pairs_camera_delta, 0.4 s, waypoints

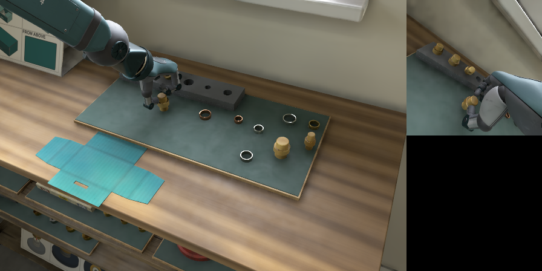R -88 -78 857, 5 71 71, 67 -55 50, 15, tips 17 25 106, 17 68 108, 7 44 74. Camera 584, -5 -70 -71

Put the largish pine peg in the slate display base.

position x=+0 y=+0 z=+0 rotation rx=+0.0 ry=+0.1 rz=+0.0 grip=-7 thumb thumb_x=+1 thumb_y=+4 thumb_z=+0 index index_x=+1 index_y=-8 index_z=+0 middle middle_x=+0 middle_y=+0 middle_z=+0
